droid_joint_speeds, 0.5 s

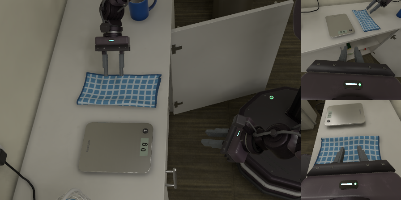R joints 67 80 -81 72 -40 39 -131, 566 -468 795, 53 55 -64, 72 -69 0, 41. L joints 82 40 -92 104 -29 -1 -99, 541 -60 858, 31 -76 -57, -93 -37 0, 21. Torso joints 585. Camera 898 213 1734, -31 -45 -84, -75 66 -8

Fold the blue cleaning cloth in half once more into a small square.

[0.24, -0.58, -0.21, -1.05, -0.19, 0.28, -0.23, 0.79, 0.00, 0.00, 0.00, 0.00, 0.00, 0.00, 0.00, 0.80, 0.000]
